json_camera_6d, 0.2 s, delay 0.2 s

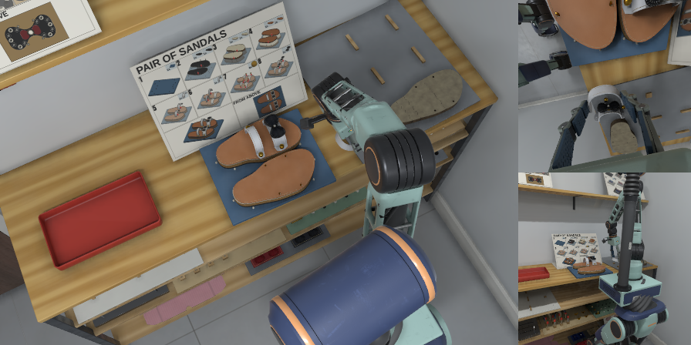R 230 -97 1467, 27 26 93, -49 -79 36, 71. Base. Camera 1428, -5 -39 -92
{"arm": {"position": [0.230, -0.097, 1.467], "rotation": [-0.829, 0.552, 0.092, -0.488, -0.793, 0.364], "gripper": 0.071}, "base": [0.000, 0.000, 0.000]}

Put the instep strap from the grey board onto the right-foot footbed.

{"arm": {"position": [0.200, -0.089, 1.450], "rotation": [-0.879, 0.460, -0.126, -0.473, -0.804, 0.362], "gripper": 0.065}, "base": [0.000, 0.000, 0.000]}
